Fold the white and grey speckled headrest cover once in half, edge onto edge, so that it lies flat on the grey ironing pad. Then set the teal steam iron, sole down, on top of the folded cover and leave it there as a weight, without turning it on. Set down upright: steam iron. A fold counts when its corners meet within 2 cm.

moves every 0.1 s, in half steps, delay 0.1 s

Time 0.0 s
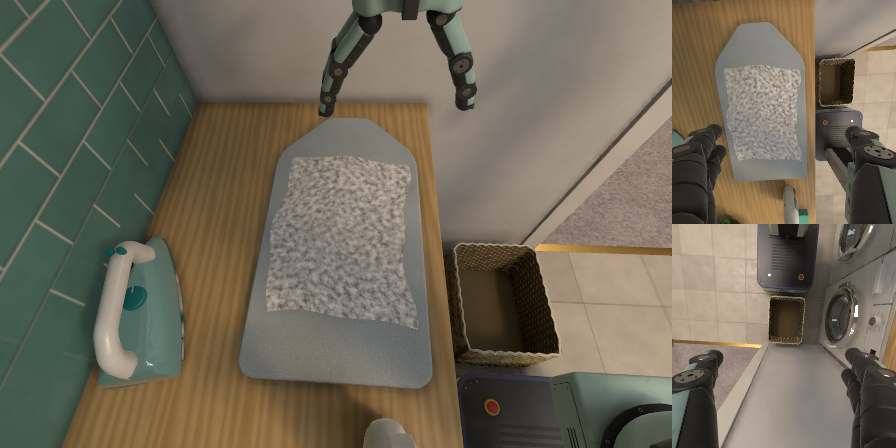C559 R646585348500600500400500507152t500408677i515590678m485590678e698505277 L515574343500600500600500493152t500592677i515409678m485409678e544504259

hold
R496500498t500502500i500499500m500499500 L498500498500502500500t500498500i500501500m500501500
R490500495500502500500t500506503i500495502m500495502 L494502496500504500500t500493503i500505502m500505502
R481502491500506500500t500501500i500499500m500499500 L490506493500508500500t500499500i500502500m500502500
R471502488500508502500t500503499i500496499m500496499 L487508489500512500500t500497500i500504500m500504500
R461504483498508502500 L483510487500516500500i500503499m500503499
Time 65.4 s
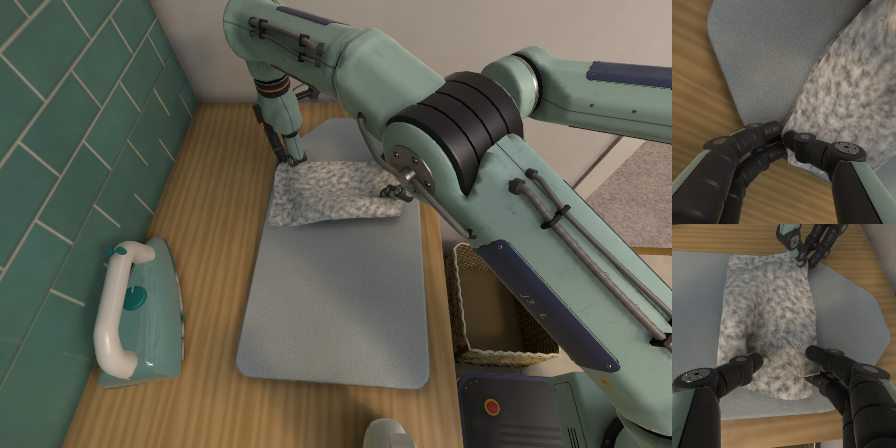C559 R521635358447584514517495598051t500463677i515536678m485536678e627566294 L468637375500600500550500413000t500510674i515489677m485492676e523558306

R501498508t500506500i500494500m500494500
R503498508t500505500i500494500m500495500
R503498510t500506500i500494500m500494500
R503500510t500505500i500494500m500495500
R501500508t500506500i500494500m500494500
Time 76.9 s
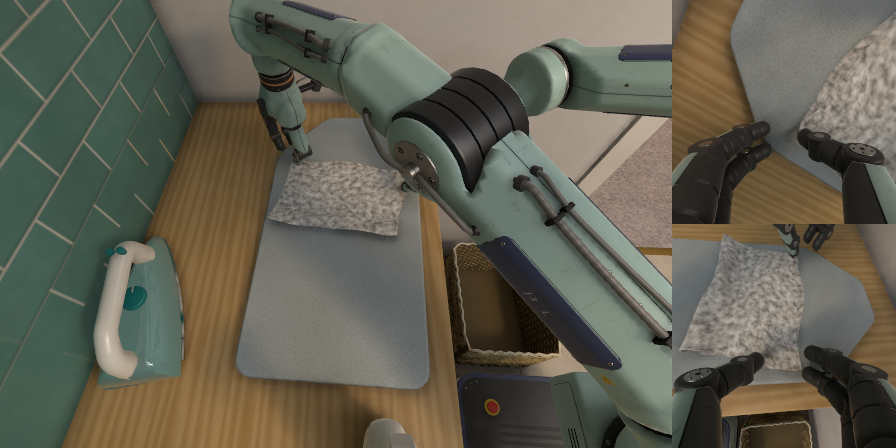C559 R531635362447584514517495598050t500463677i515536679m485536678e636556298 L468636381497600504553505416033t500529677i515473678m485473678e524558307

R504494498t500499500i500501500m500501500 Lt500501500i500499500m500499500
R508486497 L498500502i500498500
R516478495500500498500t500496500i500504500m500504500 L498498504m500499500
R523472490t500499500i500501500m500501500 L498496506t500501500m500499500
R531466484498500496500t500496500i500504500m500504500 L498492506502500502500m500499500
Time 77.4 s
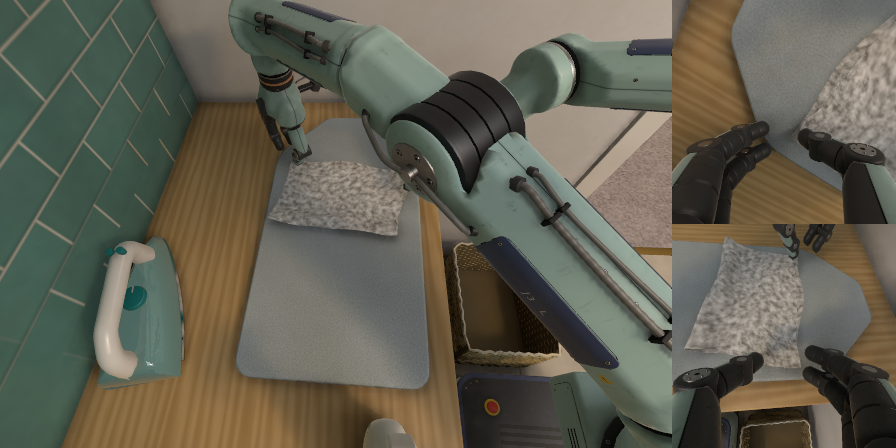C559 R533632361448584514517495598055t500461677i515538679m485538678e638551297 L468636381497600504553505416035t500530677i515471678m485472678e524560308

R542462479t500499500i500501500m500501500 L496492506t500501500i500499500m500498500
R552462472498500496500t500496500i500505500m500504500 L498488506t500501500
R559464466498500494500t500499500i500501500m500501500 L496488506t500501500
R563468463498500494500t500496500i500504500m500504500 L496486506502500502500t500501500i500499500
R563472461498500494500t500499500i500501500m500501500 L498486504t500501500i500499500m500499500
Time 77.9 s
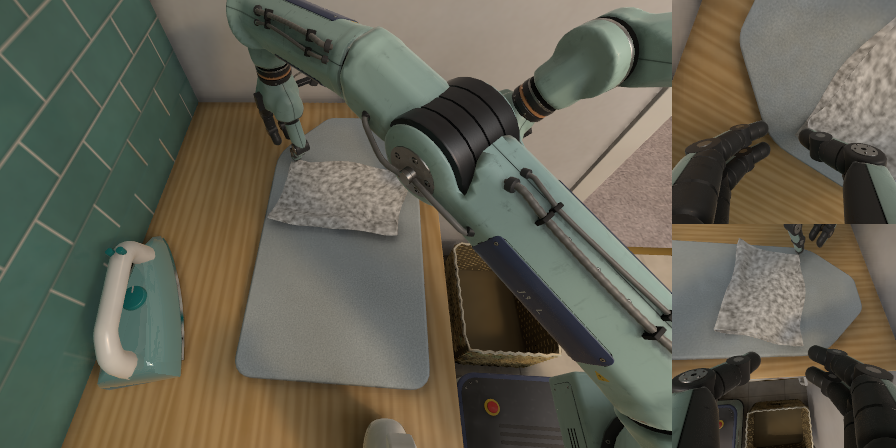C559 R546623354450586514517495598061t500458677i515541679m485541678e649533293 L467634383496600505553506416038t500531677i515471678m485470678e524562309

R565474461498500494500t500496500i500504500m500505500 L500482504504500502500t500501500i500499500
R565474461498500494500t500499500i500501500m500501500 L500482504i500499500
R565476459498500494500t500496500i500504500m500505500 L498482502t500501500i500499500m500499500
R563476457496500494500t500499500i500501500m500501500 L498482502502500500500
R563478457496500494500t500496500i500505500m500504500 L500484502t500502500i500499500m500499500
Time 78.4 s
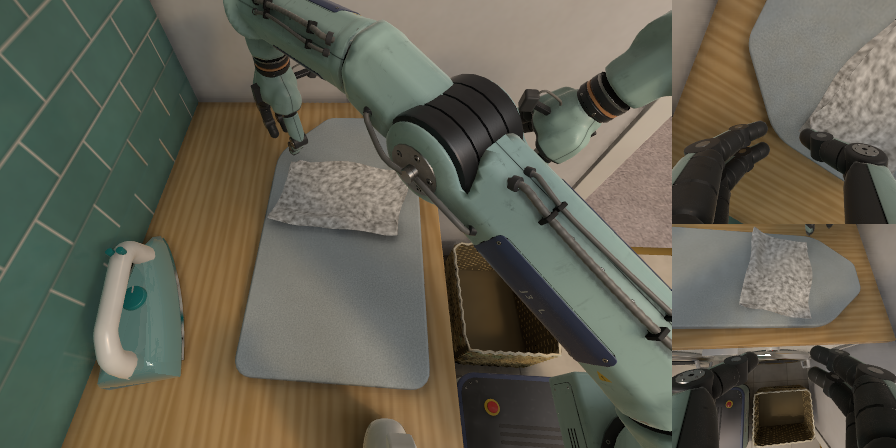C559 R563616344454588514518494598068t500454677i515544679m485545678e662518285 L466629384495600507553509416041t500532677i515469678m485469678e524560308

R566482455498500494500t500499500i500502500m500501500 L500482500502500502500t500501500
R566484455498500494500t500496500i500505500m500504500 L500482500502500502500t500501500i500498500m500498500
R563484457498500494500t500499500i500501500m500501500 L500482500504500502500i500499500m500499500
R557486462496500494500t500495500i500504500m500505500 L500486502t500501500i500498500m500498500
R549490466t500498500i500501500m500502500 L500488502i500499500m500499500
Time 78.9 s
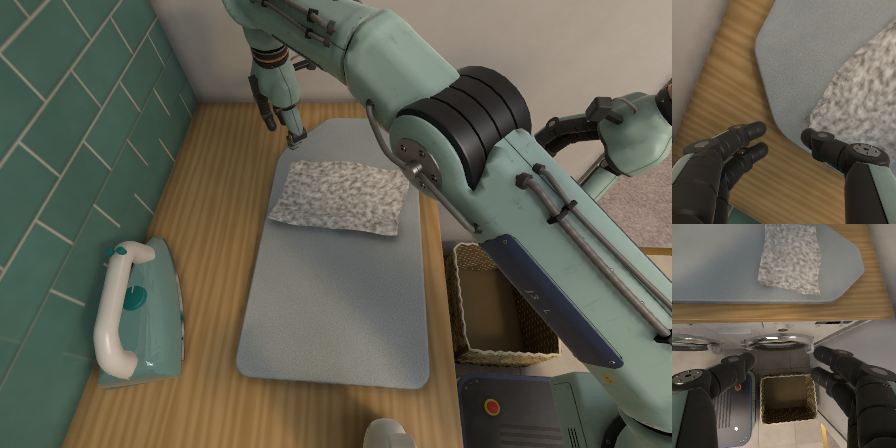C559 R580612333458590513518494598075t500451677i515548679m485548678e674508276 L466625384494599509553511416043t500534677i515468678m485468678e525556307

R542494471498500496500t500495500i500504500m500505500 L500490502t500502500i500499500m500499500
R536496477498500496500t500499500i500502500m500501500 L500494500t500501500
R525496482t500496500i500505500m500504500 L500496500t500502500i500499500m500499500
R517496489t500493500i500507500m500507500 L500496500
R508498495500500498500
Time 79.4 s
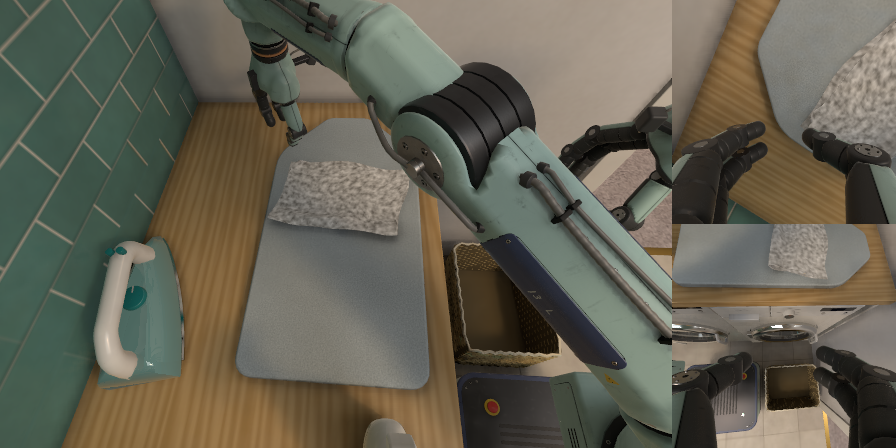C559 R589610326460591512518495598084t500446677i515553679m485552678e680504271 L466623384494599510553511416047t500536677i515466678m485466678e525557307

hold
hold
hold
L502504496
L503506490
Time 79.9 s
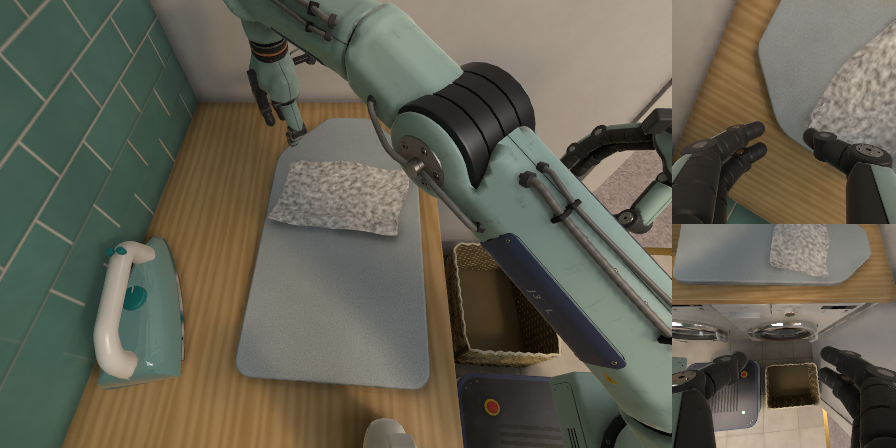C559 R590610326461591512518495598095t500440677i515558679m485558678e680504271 L466623384494599509553511416048t500536677i515466678m485466678e525556307

L505510484502500500500
L509516481
L509522481
L509526483
L509530487
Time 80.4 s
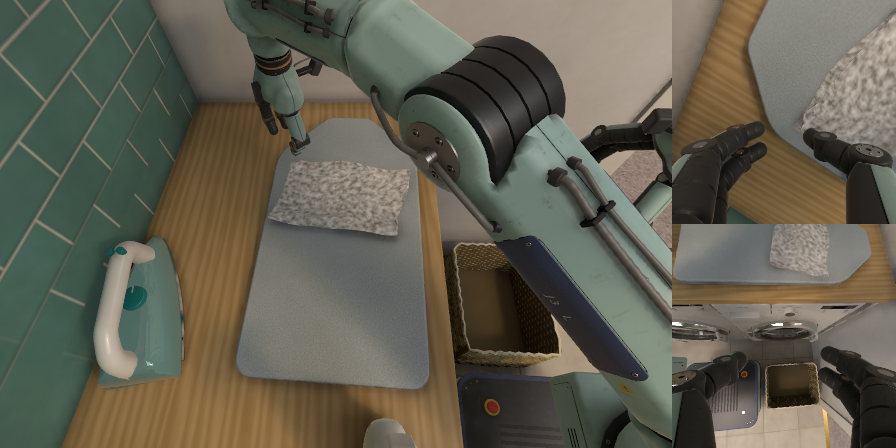C559 R590610326461591512518495598095t500440677i515558679m485558678e680504271 L468627380494599510553512416048t500536677i515466678m485466678e525547302

L507530490
L502530494
L500530498
L500524500
L498514504
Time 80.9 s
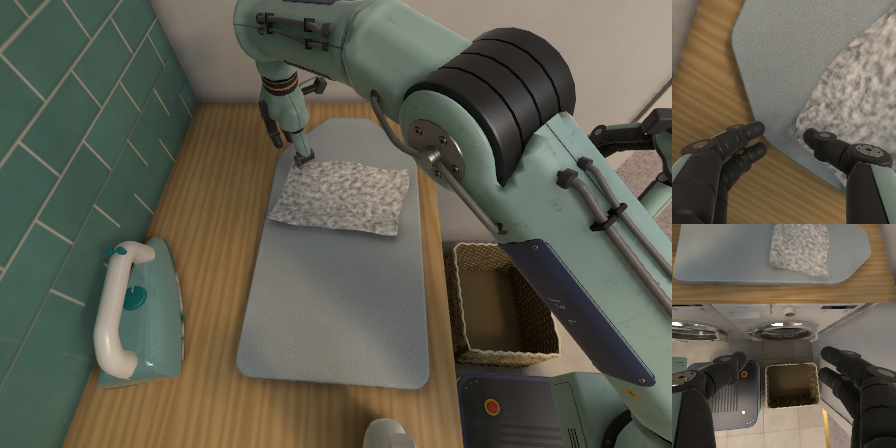C559 R590610326461591512518495598095t500440677i515558679m485558678e680504271 L469635378494599510553512416048t500536677i515466678m485466678e525547302

L497506510
L495502516
L493500519
L493500519
L493500519
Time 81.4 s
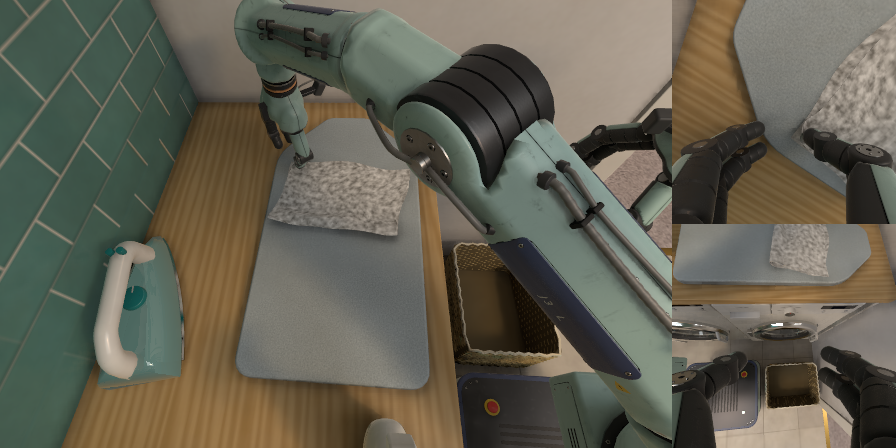C559 R590610326461591512518495598095t500440677i515558679m485558678e680504271 L468637382494599510553512416048t500536677i515466678m485466678e524553305

L493502517
L495502516
L497500512
L498500506
hold
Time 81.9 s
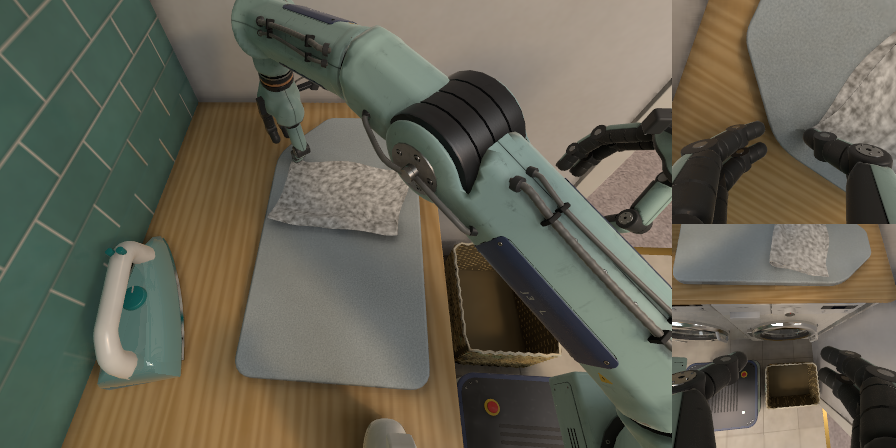C559 R590610326461591512518495598095t500440677i515558679m485558678e680504271 L466637386494599510553512416048t500536677i515466678m485466678e524560308

hold
hold
L500502502
L500504504
L500506502
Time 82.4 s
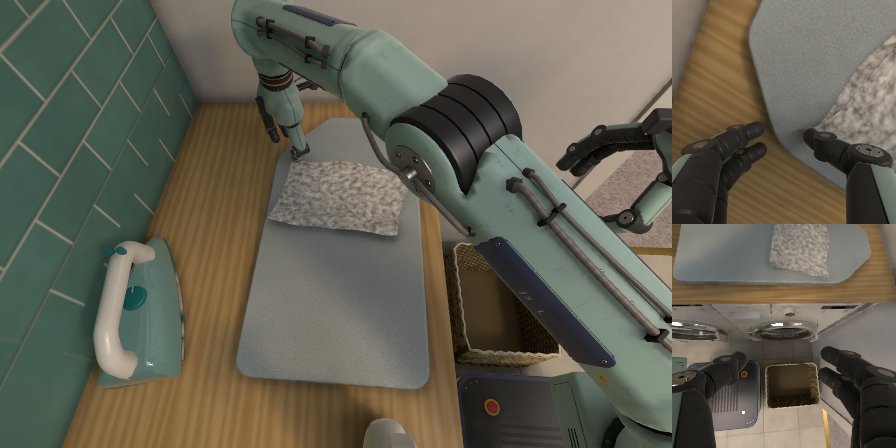C559 R590610326461591512518495598095t500440677i515558679m485558678e680504271 L466638386494599510553512416048t500536677i515466678m485466678e524561308

L498504500
L496504500
L492502499
L488502499
L486502499t500499500
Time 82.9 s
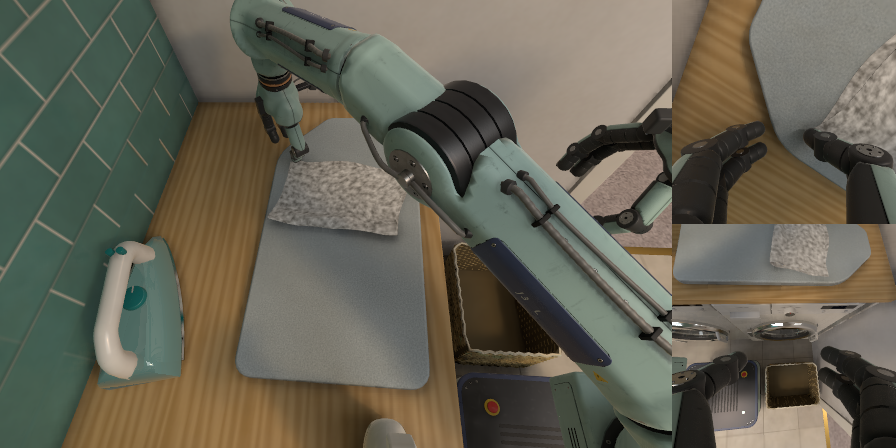C559 R590610326461591512518495598095t500440677i515558679m485558678e680504271 L465638386494599510553512416048t500537677i515466678m485466678e523563309

hold
hold
hold
L498498500t500499500
L498494500t500499499
L498486500
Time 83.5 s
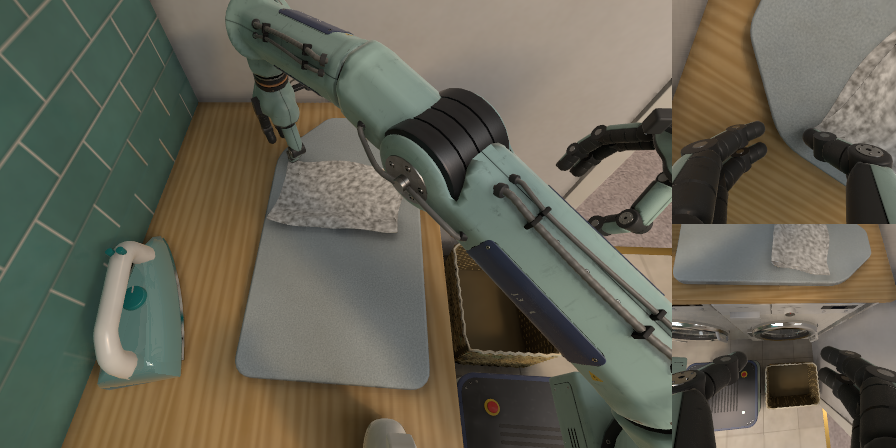C559 R590610326461591512518495598095t500440677i515558679m485558678e680504271 L464637386494599510553512416047t500536677i515466678m485466678e523565309

L500476500
L502466498t500501501
L502458496t500501501
L503450492
L505446488
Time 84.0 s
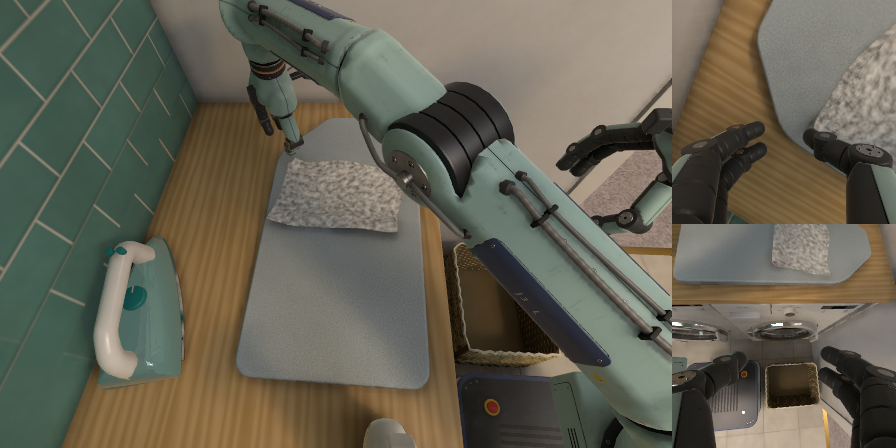C559 R590610326461591512518495598095t500440677i515558679m485558678e680504271 L464628385494599510553512416048t500536677i515466678m485466678e523561308

L507454490
L509468493
L506484496
hold
hold
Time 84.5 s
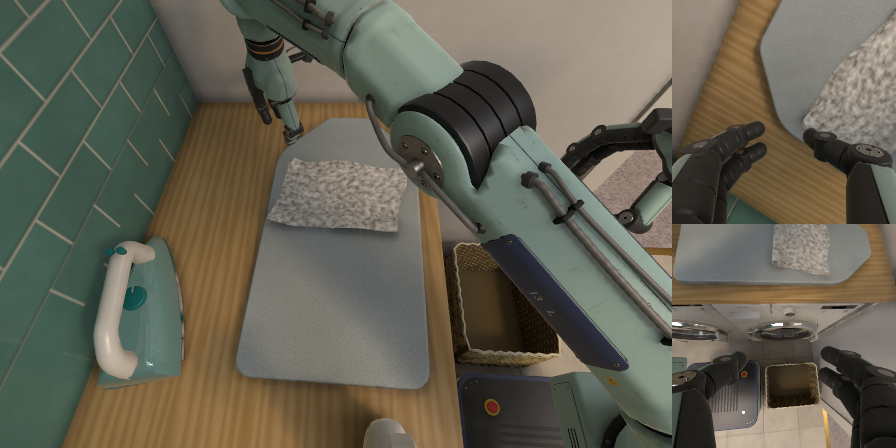C559 R590610326461591512518495598095t500440677i515558679m485558678e680504271 L465621383494599510553512416048t500536677i515466678m485466678e524556306

hold
L504500498500496500500
L506498498500490500500
L510498497500482500500
L512500495498476498500t500499500
L517500491498470498500
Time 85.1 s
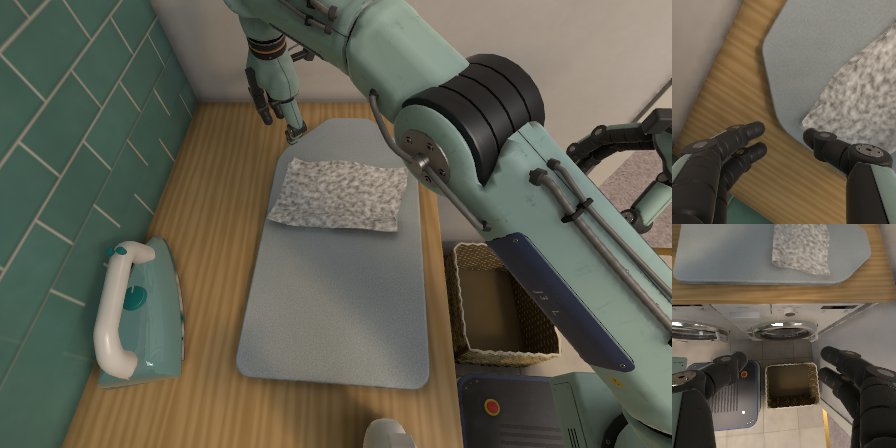C559 R590610326461591512518495598095t500440677i515558679m485558678e680504271 L467621383493599509561512421048t500536677i515466678m485466678e526553306

L517500491498464498500
L521500490500462498500
L523502488500462498500
L525502486498462498500
L527502486498460498500
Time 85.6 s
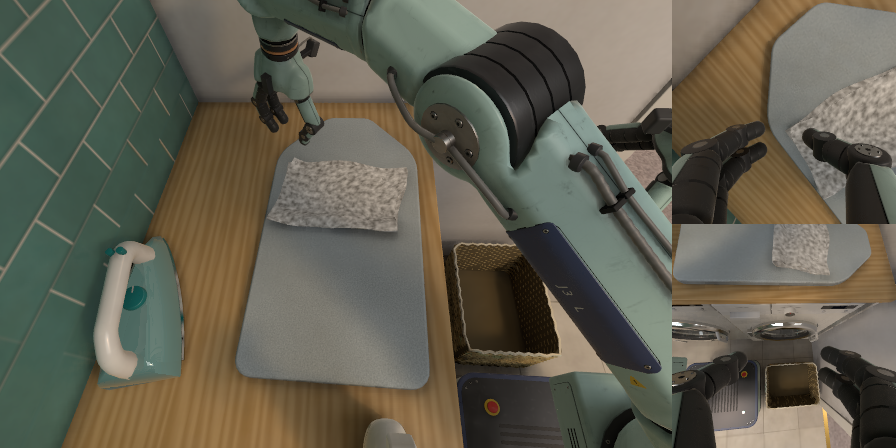C559 R590610326461591512518495598095t500440677i515558679m485558678e680504271 L472622380493600506583510445047t500535677i515466678m485466678e530545304

L527504488498460498500
L527506488500462498500
L523508488500462498500
L523510488498462496500t500499500i500501500m500501500
L521512488498462496500
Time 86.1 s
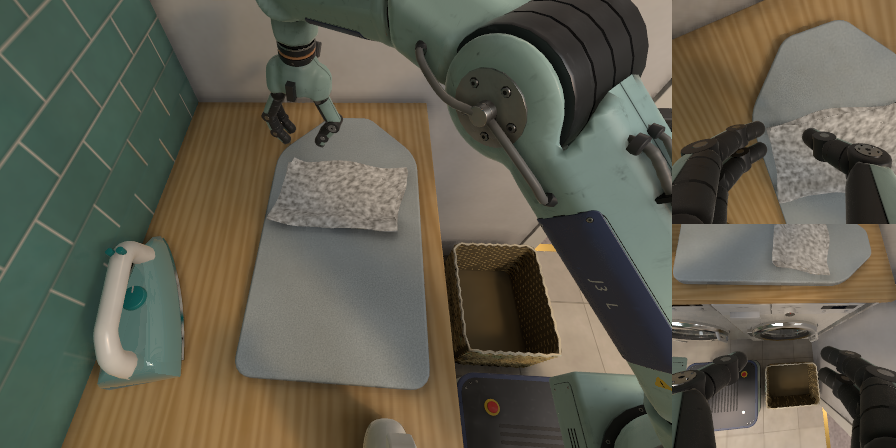C559 R590610326461591512518495598095t500440677i515558679m485558678e680504271 L478623377493600503597508478047t500535677i515466678m485466678e534539303

L521514490498462498500
L519516489498462498500
L519520491500462498500
L517524493500462498500
L513524493498462498500
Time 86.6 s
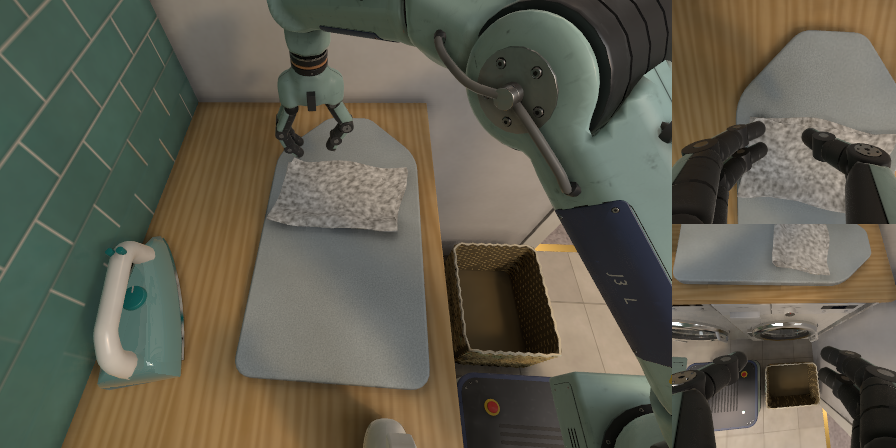C559 R590610326461591512518495598095t500440677i515558679m485558678e680504271 L483628374495600500599505512045t500535677i515467678m485467678e537537304

L510526495498466498500
L508528497500472498500
L506526498500480498500
L502522498500486498500
L500518500
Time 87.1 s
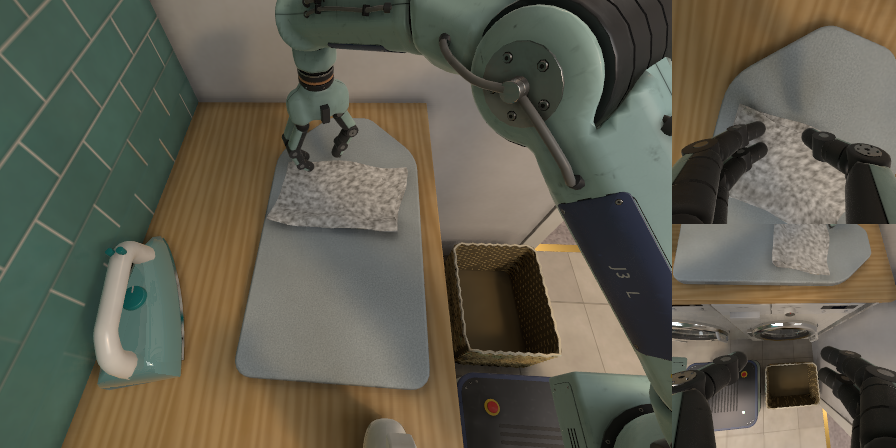C559 R590610326461591512518495598095t500440677i515558679m485558678e680504271 L485634373497600498593504537045t500535677i515467678m485467678e538539306

L500516500500498500500t500499500i500501500m500501500
L502510498
L502506498
hold
hold
